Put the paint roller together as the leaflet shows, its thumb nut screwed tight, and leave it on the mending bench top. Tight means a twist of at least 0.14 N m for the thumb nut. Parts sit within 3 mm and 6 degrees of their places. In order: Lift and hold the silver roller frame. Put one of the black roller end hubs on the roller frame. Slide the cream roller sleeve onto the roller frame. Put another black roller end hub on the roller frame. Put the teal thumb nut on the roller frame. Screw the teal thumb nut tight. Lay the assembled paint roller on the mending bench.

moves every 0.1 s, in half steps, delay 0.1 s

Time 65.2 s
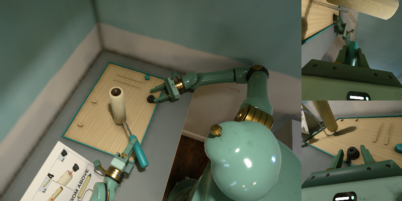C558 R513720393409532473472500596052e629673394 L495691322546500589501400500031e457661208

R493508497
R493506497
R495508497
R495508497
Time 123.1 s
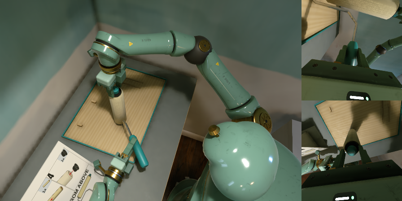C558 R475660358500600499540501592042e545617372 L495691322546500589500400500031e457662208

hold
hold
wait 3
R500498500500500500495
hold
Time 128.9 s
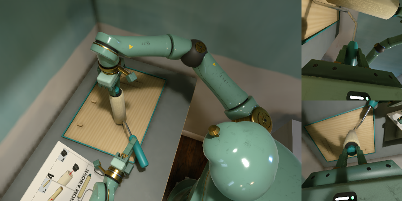C558 R475660359502600502465503406027e543623374 L495691322546500589501400500031e457662208

hold
hold
R502500501
hold
hold
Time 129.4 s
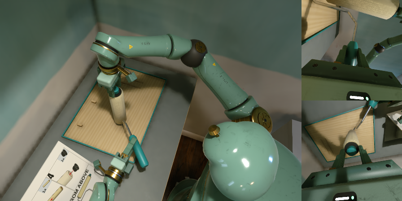C558 R475660359502600502465503406042e543623374 L495691322546500589500400500031e457662208

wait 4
R501498498500488500500
R501498498500464500500
R500498500500444500500
R502498501500438500500
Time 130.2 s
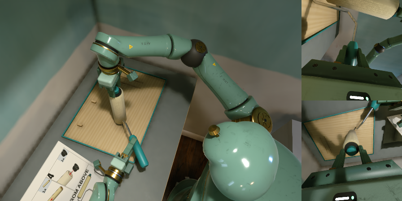C558 R475660359502600502476502403042e543622374 L495691322546500589500400500031e457662208

R503500499500438500500
R503498499500438500500
R501498498500438500500
R500498500500438500500
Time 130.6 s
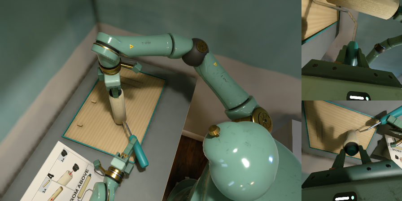C558 R475660359501600502522502402042e544621374 L495691322546500589500400500031e457662208

R500500500500438500500
R501498498500438500500
R501498498500438500500
R501498498500436500500
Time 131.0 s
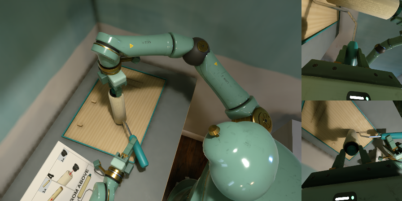C558 R475660359500600502558502419042e544620373 L495691322546500589500400500031e457662208

R503500499500438500500
R503498499500438500500
R502498501498438499500
R500498500500438500500
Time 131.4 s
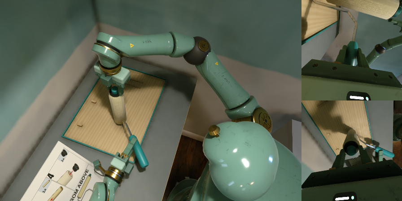C558 R475660358499600502591502459042e545619373 L495691322546500589500400500031e457662208

R501500498500438500500
R501498498500438500500
R501498498500438500500
R501498498500438500500
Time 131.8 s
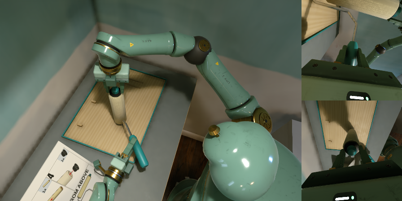C558 R475660358499600501600501504042e545618373 L495691322546500589500400500031e457662208

R503500499500436500500
R502500501500438500500
R502498501500438500500
R501498498500438500500
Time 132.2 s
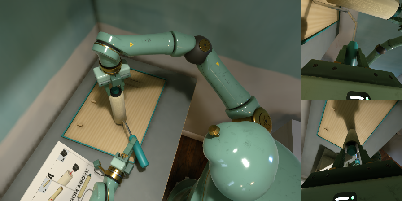C558 R475660358499600500587501549042e545618373 L495691322546500589500400500031e457662208

R501498498498438499500
R500498500498438499500
R502498501500438500500
R502498501499448502500
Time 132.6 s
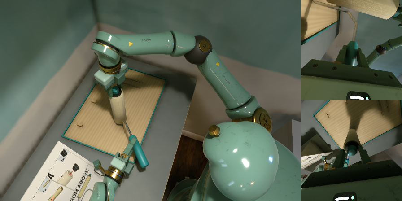C558 R475660358499600499556501583042e545617372 L495691322546500589500400500031e457662208

R502498501500474500500
R500500500500494500500
hold
hold
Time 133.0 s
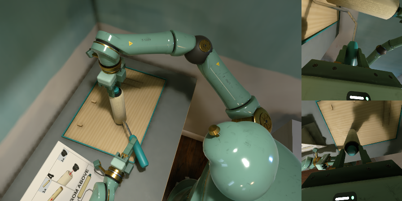C558 R475660358500600498535502594042e545617372 L495691322546500589500400500031e457662208

R503498499
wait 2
R502498501500500500495
hold
R501498498500500500495
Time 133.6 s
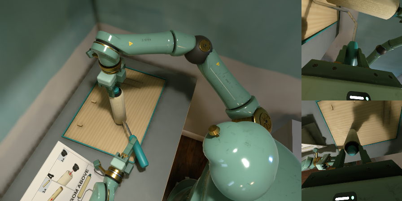C558 R475660358499600498536502593037e545617372 L495691322546500589500400500031e457662208

R501500498
R501500498500500500495
hold
R503498499500500500495
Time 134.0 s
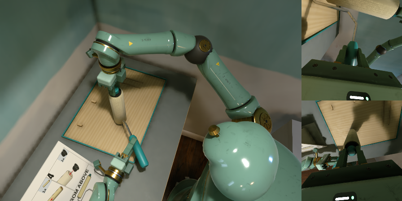C558 R475660358500600498536502593027e545617372 L495691322546500589500400500031e457662208

hold
R503498499500500500495
hold
hold
hold
hold
hold
hold
R501498498
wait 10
R503498499500514500500
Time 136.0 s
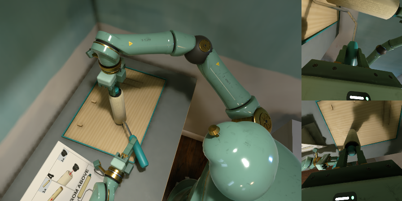C558 R475660358500600499536502593027e545617372 L495691322546500589500400500031e457662208

R503498499500546500500
R502498501500570500500
R500498500500580500500
R501498498502582501500
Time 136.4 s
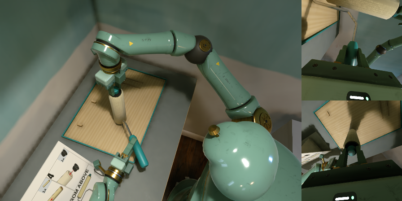C558 R475660358499600499561502579027e545617372 L495691322546500589501400500031e457662208

R503498499502580501500
R503498499500580500500
R503498499500580500500
R503498499500580500500
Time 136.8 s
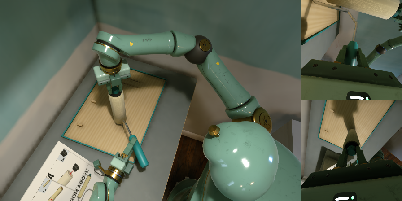C558 R475660358498600500595502531027e545618373 L495691322546500589501400500031e457662208

R503498499500580500500
R503498499500582500500
R503498499500582500500
R503498499500580500500
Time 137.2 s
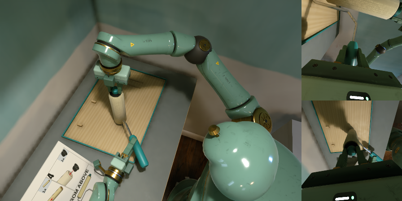C558 R475660359498600501596502472027e545619374 L495691322546500589501400500031e457662208

R503498499500580500500
R503498499498582499500
R503498499498582499500
R501498498500580500500
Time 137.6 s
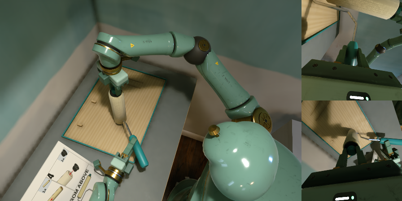C558 R475660359499600503569503428027e545619374 L495691322546500589501400500031e457662208

R501500498500580500500
R504500497500580500500
R504498497500580500500
R503498499498580499500
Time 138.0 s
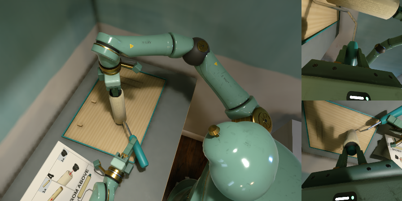C558 R475660359500600503509503400027e544620374 L495691322546500589501400500031e457662208

R501498498498562499500
R501498498500532500500
hold
hold
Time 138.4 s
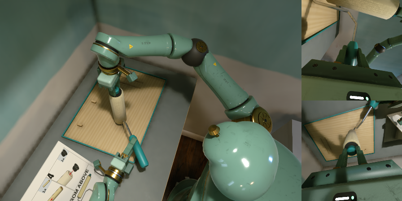C558 R475660359502600502466503406027e543621374 L495691322546500589501400500031e457662208

R503498499500500500515
hold
hold
hold
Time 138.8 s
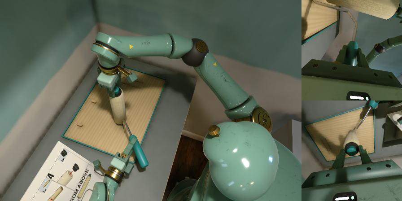C558 R475660359502600502466503406042e543621374 L495691322546500589500400500031e457662208

R500500500
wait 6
R503498499500488500500
R503498499500464500500
R500498500500446500500
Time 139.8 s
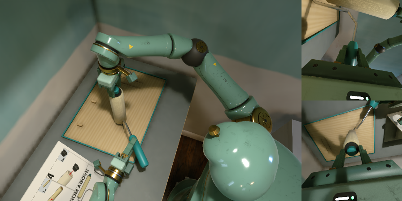C558 R475660359502600502469503405042e543621374 L495691322546500589500400500031e457662208

R500498500500438500500
R500498500500436500500
R503498499500438500500
R503500499500438500500
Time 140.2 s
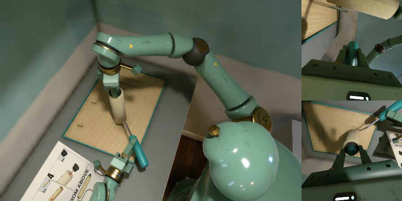C558 R475660359500600503512503401042e544620373 L495691322546500589500400500031e457662208

R502500501500438500500
R500498500500438500500
R500498500500438500500
R501498498500438500500
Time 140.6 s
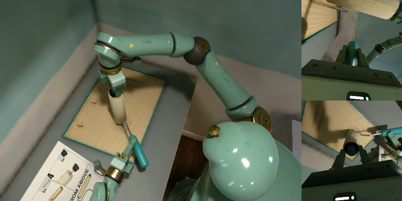C558 R475660359499600503550503413042e545619374 L495691322546500589500400500031e457662208

R501498498500438500500
R501498498500438500500
R501500498500438500500
R502500501500438500500
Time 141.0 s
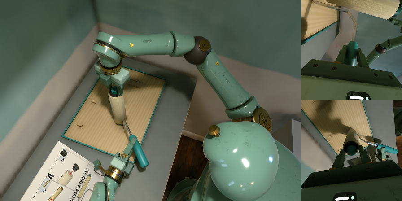C558 R475660359498600502586502450042e545619373 L495691322546500589500400500031e457662208

R502498501500438500500
R501498498498438499500
R501498498498436499500
R501498498500436500500
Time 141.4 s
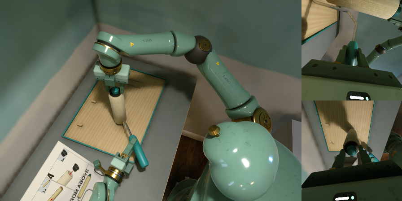C558 R475660358498600500600502494042e545618373 L495691322546500589500400500031e457662208

R503498499500438500500
R503498499500438500500
R501500498500438500500
R501500498500438500500
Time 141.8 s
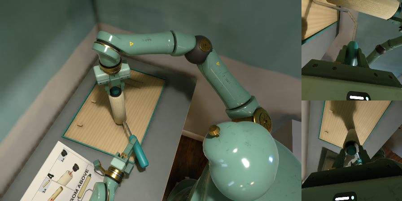C558 R475660358499600499594501534042e545617373 L495691322546500589500400500031e457662208

R503498499500438500500
R502498501499438502500
R500498500499438502500
R500500500500438500500
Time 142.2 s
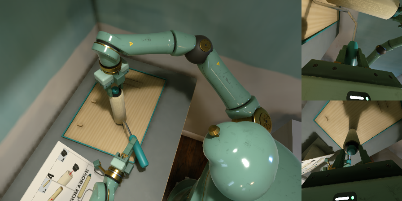C558 R475660358499600499564502577042e546617372 L495691322546500589500400500031e457662208

R501498498500450500500
R502498501500474500500
R502498501
hold
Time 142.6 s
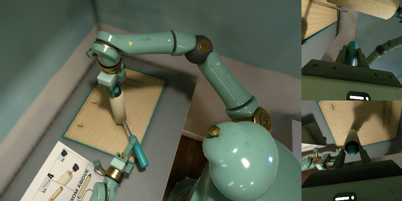C558 R475660358499600498534502594042e545616372 L495691322546500589500400500031e457662208

R501500498500500500500
hold
hold
R502498501
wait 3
R501498498500500500495
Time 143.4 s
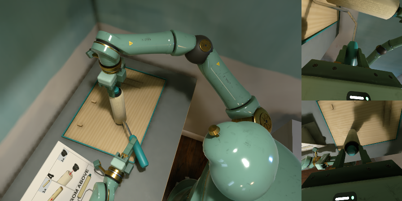C558 R475660358500600498534502594042e545616372 L495691322546500589500400500031e457662208

hold
R503498499500500500495
hold
R502500501500500500495
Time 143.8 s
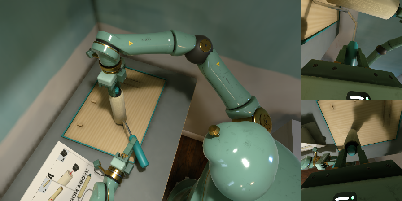C558 R475660358500600498534502594033e545616372 L495691322546500589500400500031e457662208

R500500500
R501500498500500500495
R501498498
hold
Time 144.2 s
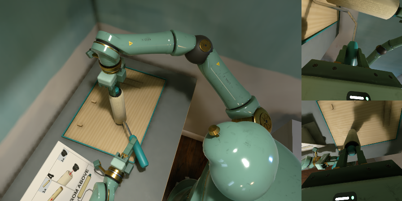C558 R475660358500600498534502594027e545616372 L495691322546500589500400500031e457662208

hold
R503498499500500500495
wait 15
R501498498500516500500
R501498498500546500500
R501498498500570500500
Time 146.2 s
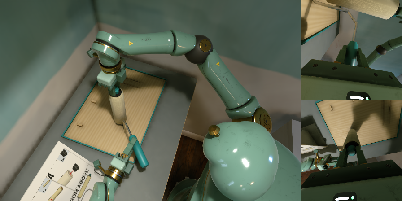C558 R475660358500600498542502591027e545616372 L495691322546500589500400500031e457662208

R503498499500580500500
R503498499500580500500
R503498499500580500500
R503498499500580500500
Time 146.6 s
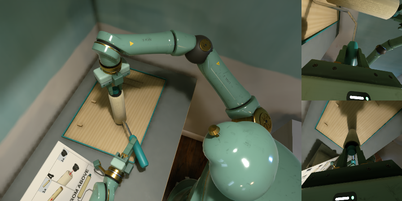C558 R475660358498600499585502553027e546617373 L495691322546500589501400500031e457662208

R503498499500582500500
R503498499500582500500
R501498498500580500500
R501498498500580500500
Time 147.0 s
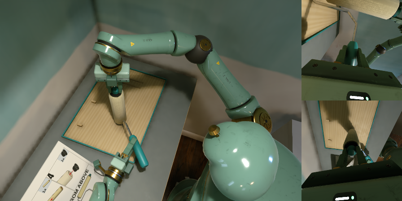C558 R475660358498600501600502495027e546618373 L495691322546500589501400500031e457662208

R503498499500582500500
R503498499500580500500
R503498499500580500500
R501498498500580500500
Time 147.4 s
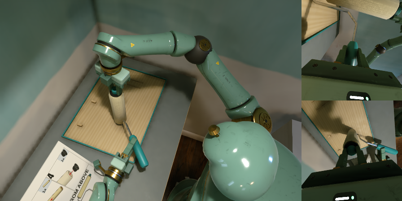C558 R475660359498600502580503440027e546618374 L495691322546500589501400500031e457662208

R501498498500582500500
R503498499498582499500
R503498499498580499500
R503498499500580500500
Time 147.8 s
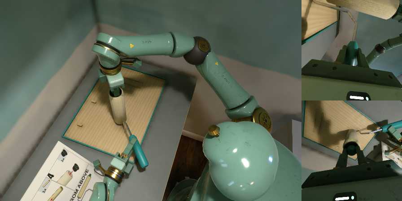C558 R475660359500600503532503405027e545619373 L495691322546500589501400500031e457662208

R503498499500580500500
R503498499500580500500
R503498499500564500500
R501498498500532500500
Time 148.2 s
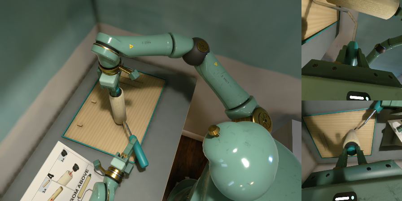C558 R475660359501600503475503403027e544620373 L495691322546500589501400500031e457662208

hold
hold
hold
R503498499500500500515
hold
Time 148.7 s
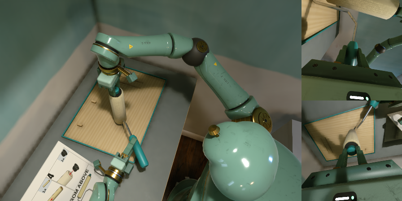C558 R475660359501600503467503406027e544620373 L495691322546500589501400500031e457662208

hold
hold
R500500500
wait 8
R501498498497500501500
hold
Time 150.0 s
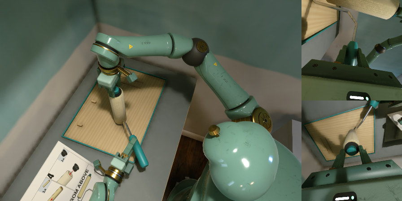C558 R475660359501600503467503406042e544621373 L495691322546500589500400500031e457662208

R503498499
R503498499498500499500
hold
hold
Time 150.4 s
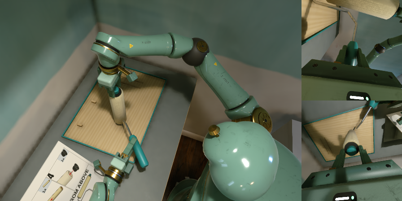C558 R475660359501600501467501406042e544621374 L495691322546500589500400500031e457662208

R501498498500496500500
R501498498500474500500
R500498500500450500500
R502500501500440500500
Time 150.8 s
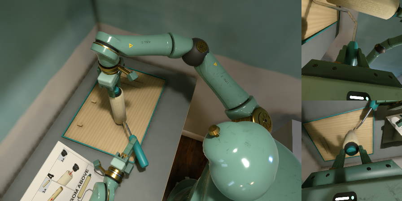C558 R475660359502600501474501403042e544621373 L495691322546500589500400500031e457662208

R503500499500438500500
R503498499500438500500
R500498500500438500500
R500498500500438500500
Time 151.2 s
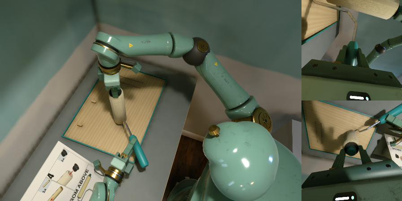C558 R475660359501600501519501402042e544620373 L495691322546500589500400500031e457662208

R502498501500438500500
R503498499500438500500
R503498499500438500500
R501498498500436500500
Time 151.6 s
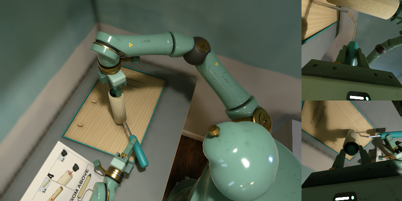C558 R475660359501600502561501421042e544619373 L495691322546500589500400500031e457662208

R500500500500436500500
R502500501498438499500
R502498501498438499500
R501498498500438500500
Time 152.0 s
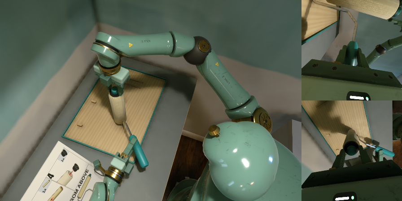C558 R475660359500600501590500457042e545618372 L495691322546500589500400500031e457662208

R501498498500438500500
R503498499500438500500
R503498499499438502500
R501498498499438502500
